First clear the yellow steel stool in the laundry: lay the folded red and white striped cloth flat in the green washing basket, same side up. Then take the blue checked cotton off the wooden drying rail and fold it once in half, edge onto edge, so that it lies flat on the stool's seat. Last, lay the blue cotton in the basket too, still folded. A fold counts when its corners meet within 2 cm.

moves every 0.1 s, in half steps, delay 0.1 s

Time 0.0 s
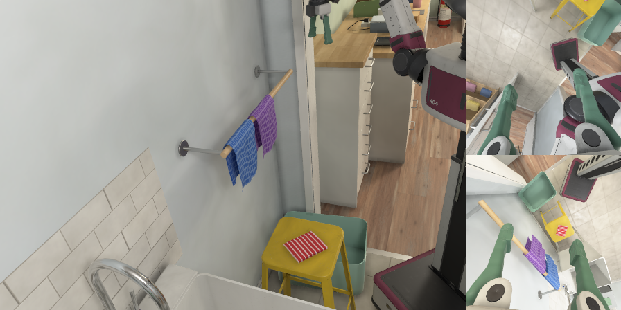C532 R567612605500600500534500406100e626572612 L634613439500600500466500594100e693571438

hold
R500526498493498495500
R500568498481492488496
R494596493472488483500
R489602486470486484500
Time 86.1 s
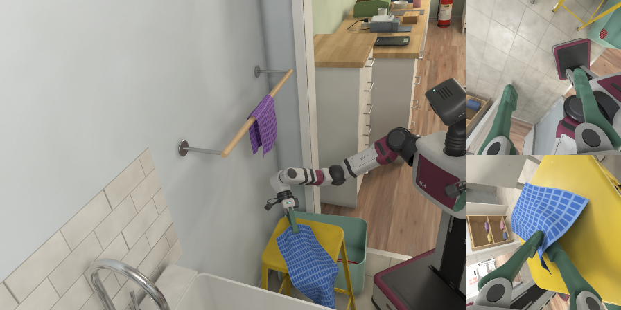C532 R522774527514566426488575565002e575750580 L634695439500600500466500594100e693654438

hold
hold
hold
hold
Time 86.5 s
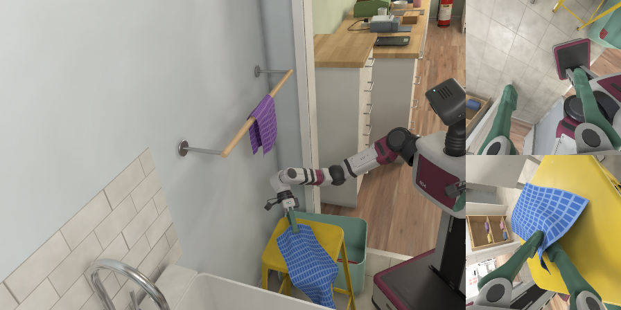C532 R522774527514566426488575565002e575750580 L634696439500600500466500594100e693654438

hold
hold
hold
hold
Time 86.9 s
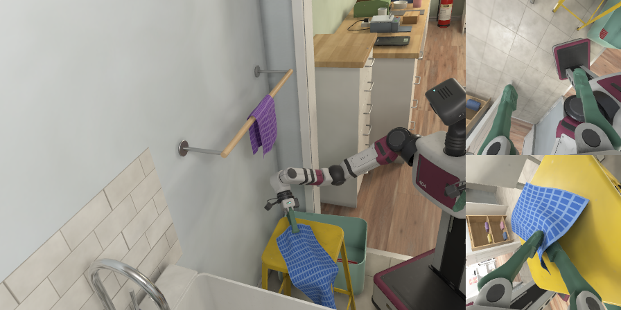C532 R522774527514566426488575565002e575750580 L634696439500600500466500594100e693654438

hold
hold
hold
hold
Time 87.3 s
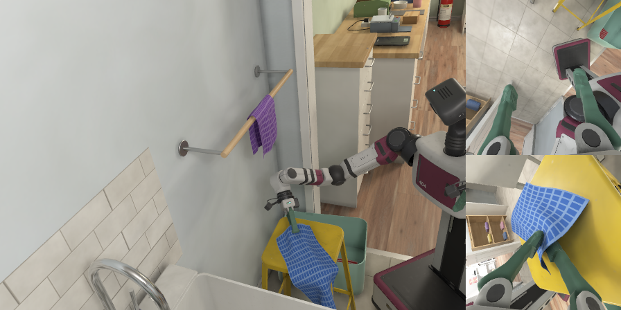C532 R522774527514566426488575565002e575750580 L634696439500600500466500594100e693654438

hold
hold
hold
hold
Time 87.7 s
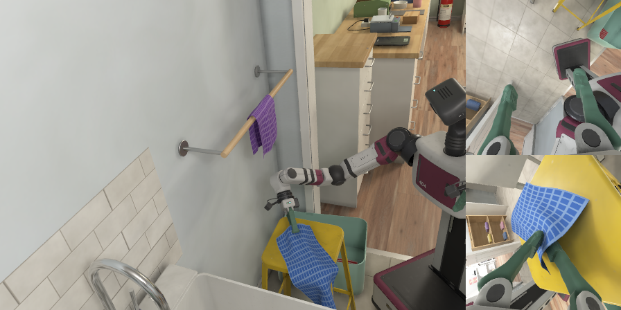C532 R522774527514566426488575565002e575750580 L634696439500600500466500594100e693654438

hold
hold
hold
hold
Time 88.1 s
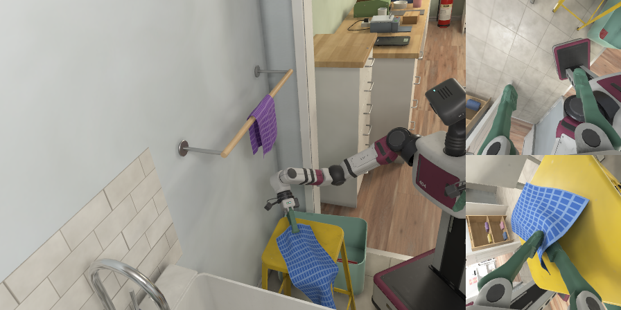C532 R522774527514566426488575565002e575750580 L634696439500600500466500594100e693654438

hold
hold
hold
hold
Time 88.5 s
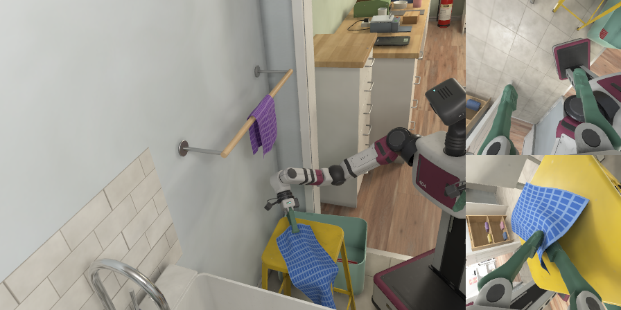C532 R522774527514566426488575565002e575750580 L634696439500600500466500594100e693654438

hold
hold
hold
hold
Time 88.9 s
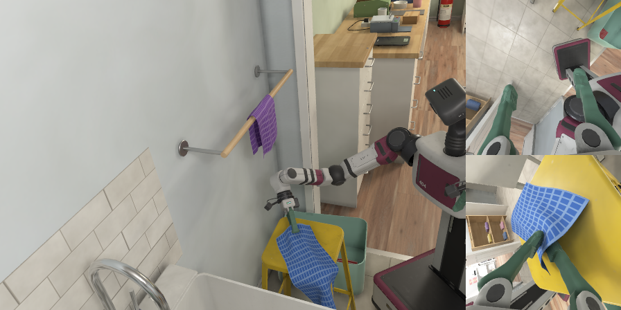C532 R522774527514566426488575565002e575750580 L634696439500600500466500594100e693654438

hold
hold
hold
hold
hold
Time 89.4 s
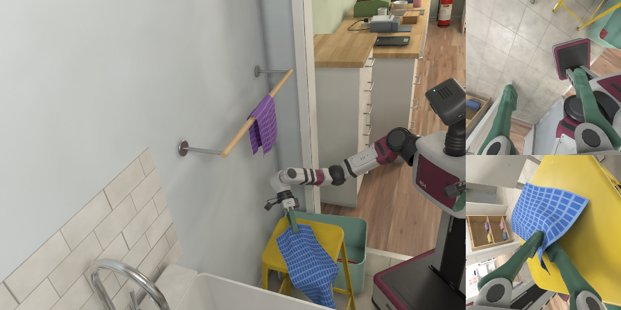C532 R522774527514566426488575565002e575750580 L634696439500600500466500594100e693654438

hold
hold
hold
hold
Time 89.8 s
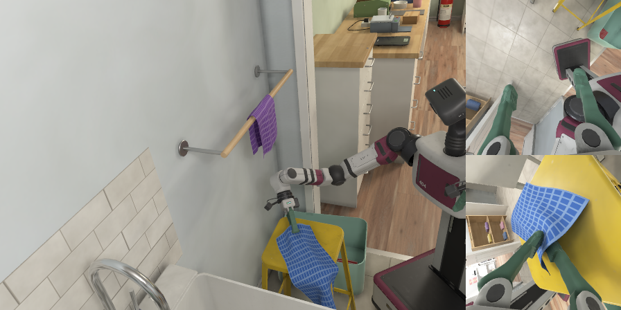C532 R522774527514566426488575565002e575750580 L634696439500600500466500594100e693654438

hold
hold
hold
hold
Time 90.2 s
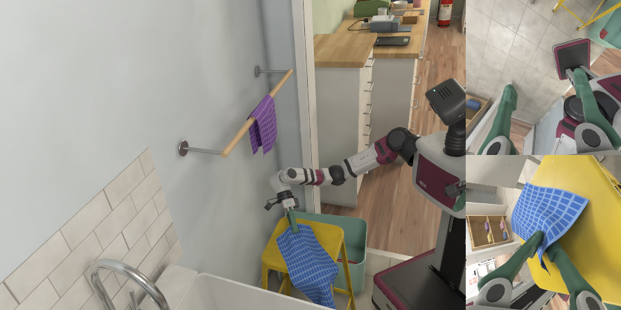C532 R522774527514566426488575565002e575750580 L634696439500600500466500594100e693654438

hold
hold
hold
hold
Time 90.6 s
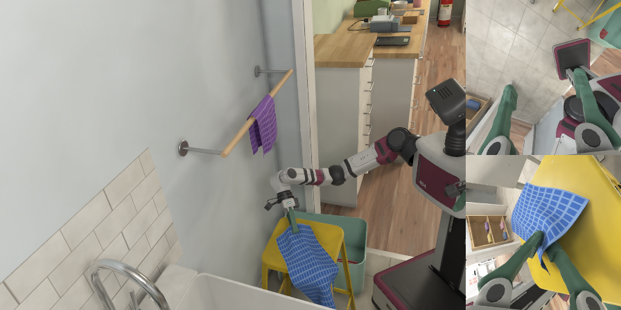C532 R522774527514566426488575565002e575750580 L634696439500600500466500594100e693654438

hold
hold
hold
hold
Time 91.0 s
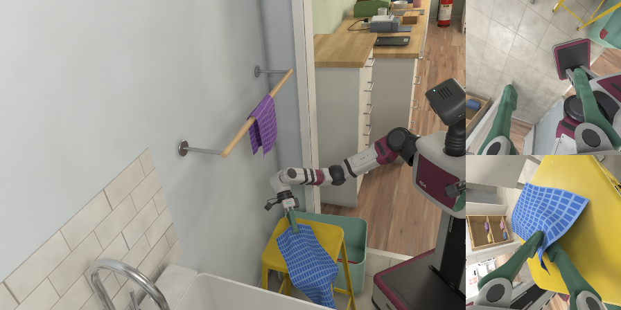C532 R522774527514566426488575565002e575750580 L634696439500600500466500594100e693654438

hold
hold
hold
hold
